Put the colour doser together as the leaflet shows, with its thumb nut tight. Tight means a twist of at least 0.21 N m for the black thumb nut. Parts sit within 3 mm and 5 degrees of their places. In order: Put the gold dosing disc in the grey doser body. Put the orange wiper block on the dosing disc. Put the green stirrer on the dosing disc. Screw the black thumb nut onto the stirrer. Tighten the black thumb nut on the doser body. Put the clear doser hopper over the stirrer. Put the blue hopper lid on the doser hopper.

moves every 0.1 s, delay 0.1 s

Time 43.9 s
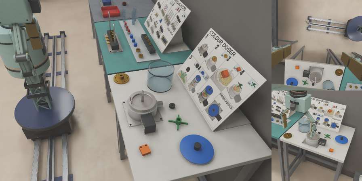C543 R421607393499600500477499597176e366485491

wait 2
R500500501
R500500502 B500499500
R500500502 B500498500
R499500502 B500497500
R499500503 B500497500
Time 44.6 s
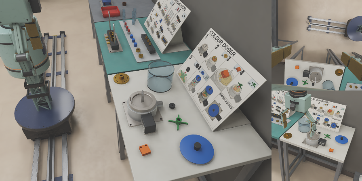C543 R421607393499600500477500597176e366485491

R499500504 B500496500
R499500504 B500496500
R499500504 B500495500
R499500506 B500495500
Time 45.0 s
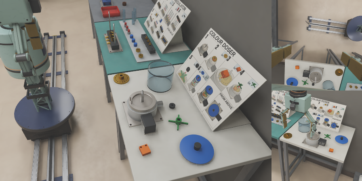C543 R421607393499600500477500597176e365484490

R499500506 B500494500
R499500506 B500493500
R498499506 B500493500
R498500508 B500492500
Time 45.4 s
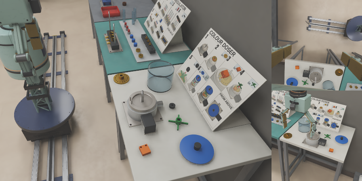C543 R421607393500600500477500597176e365482490

R498500509 B500492500
R498500509 B500491500
R498500509 B500491500
R498499510 B500490500
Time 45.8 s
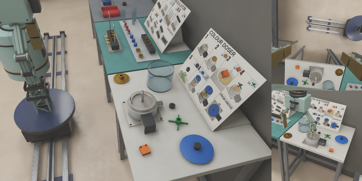C543 R421607393500600500477500597176e365480489

R498500510 B500490500
R497499510 B500489500
R497500511 B500489500
R497500511 B500488500
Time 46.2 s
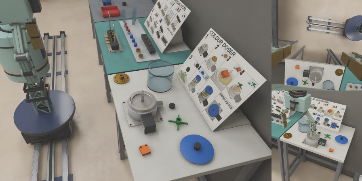C543 R421607393500600500477500597176e365478488

R497500512 B500488500
R497500512 B500487500
R497500513 B500487500
R497500513 B500486500
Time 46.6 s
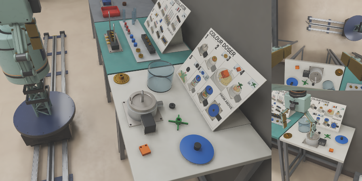C543 R421607393500600500477500597176e365475487

R496500514 B500486500
R497499514 B500485500
R497500515 B500485499
R497500515 B500485499
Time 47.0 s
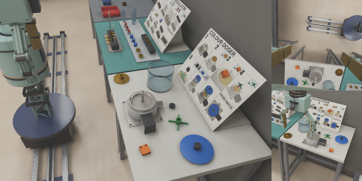C543 R421607393500600500477500597176e364472485

R496500515 B500485500
R496499515 B500484500
R496500516 B500484500
R497500516 B500484500
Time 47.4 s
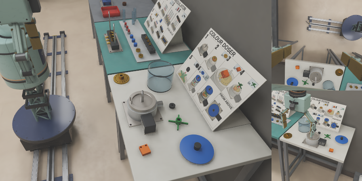C543 R421607393500600500477500597176e364470484

R496500516 B500483500
R496499516 B500483500
R496500516 B500482500
R496499518 B500483500
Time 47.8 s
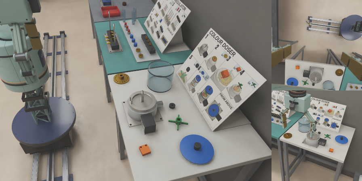C543 R421607393500600500477500597176e364467482

R496500517 B500482500
R496500517 B500482500
R496500517 B500482500
R496500518 B500482500
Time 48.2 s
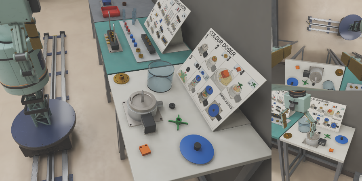C543 R421607393500600500477500597176e363465480

R495499519 B500482500
R496500518 B500481500
R495500518 B500481500
R496499517 B500482500
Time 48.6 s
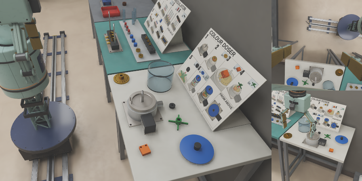C543 R421607393500600500477500597176e362462478

R496500518 B500482500
R496500518 B500481500
R495500519 B500481500
R496500518 B500481499
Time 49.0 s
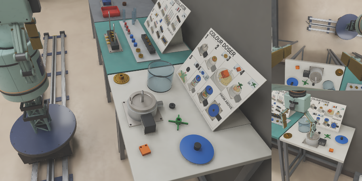C543 R421607393500600500477500597176e362460476

R496500518 B500482499
R496500517 B500482500
R495500518 B500482500
R496500519 B500481500
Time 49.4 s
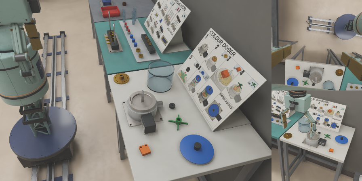C543 R421607393500600500477500597176e361458474

R496500518 B500481500
R496499518 B500482500
R496500517 B500482500
R496500517 B500482500
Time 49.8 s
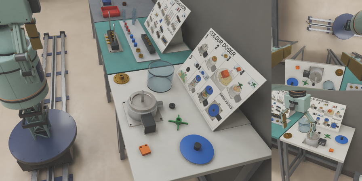C543 R421607393500600500477500597176e360456471

R496500516 B500482500
R495500517 B500483500
R496500517 B500483500
R496499517 B501483500
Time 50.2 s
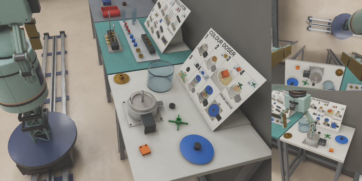C543 R421607393500600500477500597176e359455469

R496500517 B501483500
R497500516 B500484500
R496500515 B499484500
R496500515 B500484500
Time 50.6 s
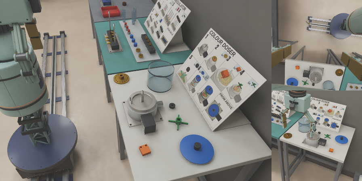C543 R421607393499600500477500597176e357454467

R496500515 B500484500
R497500514 B500485500
R496499514 B500486500
R498500514 B500486500
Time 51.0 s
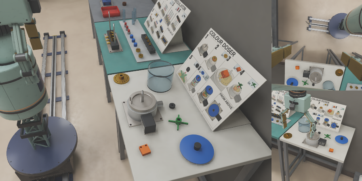C543 R421607393500600500477500597176e356453465

R497500514 B500486500
R497500513 B500486499
R497500513 B500487499
R496500512 B500487500
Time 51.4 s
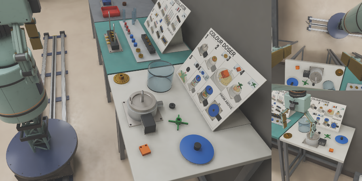C543 R421607393499600500477500597176e355452463

R497500512 B500488500
R498500511 B500488500
R498500511 B500489500
R498500510 B500489500
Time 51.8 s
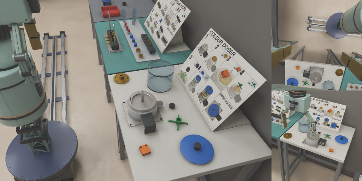C543 R421607393500600500477500597176e354452462

R497500510 B500490500
R497500510 B500490500
R498500509 B500491500
R498500508 B500492500
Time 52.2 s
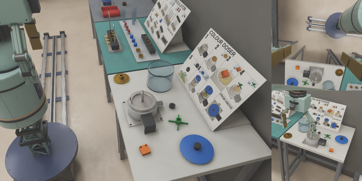C543 R421607393500600500477500597176e352452460

R498500508 B500492500
R498500508 B500492500
R499500506 B500493500
R499500506 B501494500
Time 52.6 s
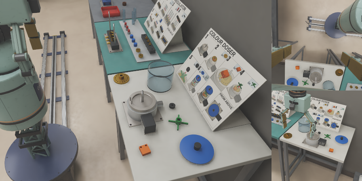C543 R421607393499600500477500597176e352452459

R499500506 B501494500
R499500505 B500495500
R498500504 B499495500
R499499504 B500496500
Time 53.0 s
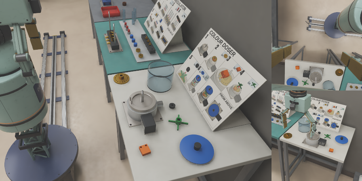C543 R421607393499600500477500597176e351451458

R499500503 B500496500
R500500503
B500498500
R500500502
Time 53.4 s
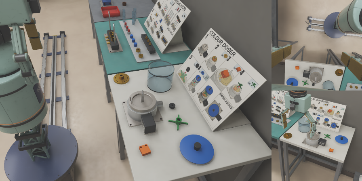C543 R421607393500600500477500597176e351451458

B500499500
hold
hold
hold
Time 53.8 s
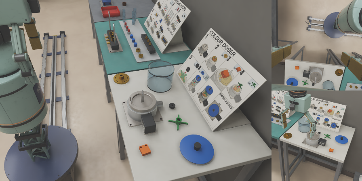C543 R421607393500600500477500597176e351451458

hold
hold
R504503504500500500497
R509507509500500500492
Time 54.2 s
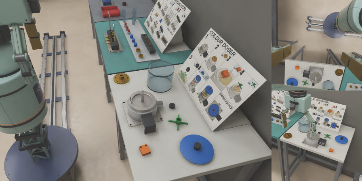C543 R421607394500600500477499597176e351451457

R514511514
R518513517500500500491
R523517523
R528521527501500499491
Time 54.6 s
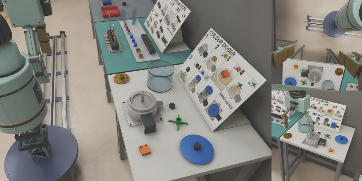C543 R428613401498600500477500597159e356452455

R530523528
R530523528501499498491
R529523529
R530523529502500498491
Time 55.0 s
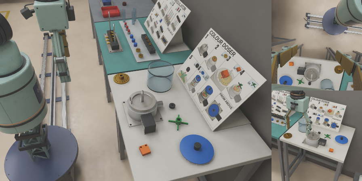C543 R441622412497600498477501597143e368453451

R530523528
R529523528502500498491
R529522529
R529522529502499497491
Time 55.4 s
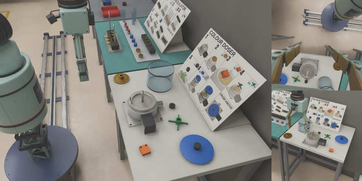C543 R453632424497600498477501597126e382456450

R529522529
R529522528502500498491
R530522528
R529522528502500498494
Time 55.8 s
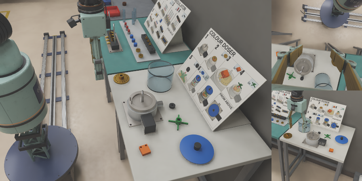C543 R465641436497600498477501597109e398460452

R525520525
R521517520502500498497
R516512515
R512508511
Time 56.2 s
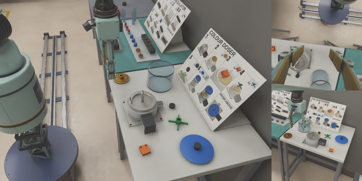C543 R474648445498600499477501597100e409465454

R507504506
hold
hold
hold
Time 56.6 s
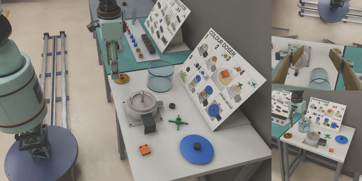C543 R476649446499600500477500597100e411466455

R501503505501499499497
R502506511
R503510519500500500492
R504513525500500500484
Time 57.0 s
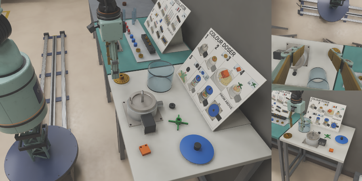C543 R476652451499600500477499597091e413466456

R506516532500500500500
R507518537500500500489
R507520539
R506521539501500499488
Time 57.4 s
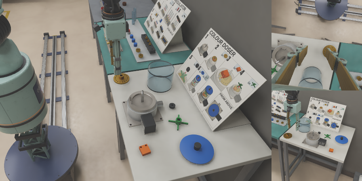C543 R479659465499600499477501597071e422470465

R507522538502500499500
R506523537502500499490
R505525528
R502524517502500500495
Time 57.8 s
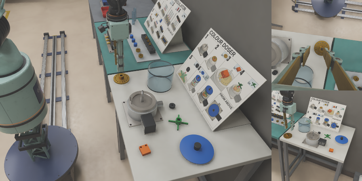C543 R481669479499600498477501597053e431476474

R501521508
R500516504
R499508502
R500503500501500499500
